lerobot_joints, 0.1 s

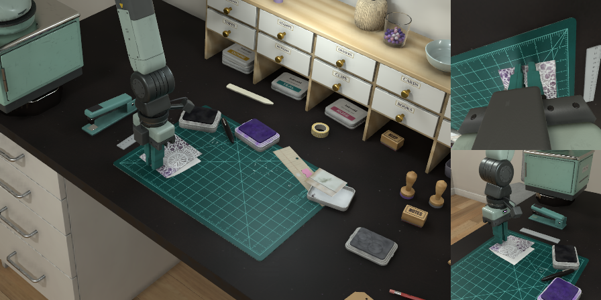R joints -12 57 -7 105 17 19 88, 461 22 29, 0 0 -100, -99 11 0, 11. Camera 1435 -907 1180, -49 60 -64, 75 66 4
{"j1.pos": -11.7, "j2.pos": 57.2, "j3.pos": -6.7, "j4.pos": 104.7, "j5.pos": 17.0, "j6.pos": 19.2, "j7.pos": 88.1, "grip.pos": 11}

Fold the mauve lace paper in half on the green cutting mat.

{"j1.pos": -11.4, "j2.pos": 57.9, "j3.pos": -6.5, "j4.pos": 104.4, "j5.pos": 17.0, "j6.pos": 18.8, "j7.pos": 87.9, "grip.pos": 11}
